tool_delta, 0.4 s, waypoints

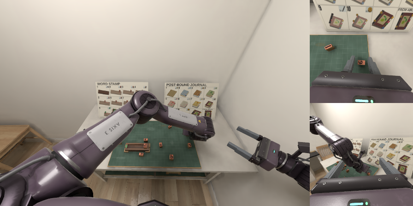R 345 399 238, -67 8 74, 75 5 66, 110. L 229 608 408, 8 79 61, 99 0 -13, 40. Base. Camera 1474, 0 66 76, 100 0 0

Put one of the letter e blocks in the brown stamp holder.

R500500500500500500500 L489502519501500500500 B500500500
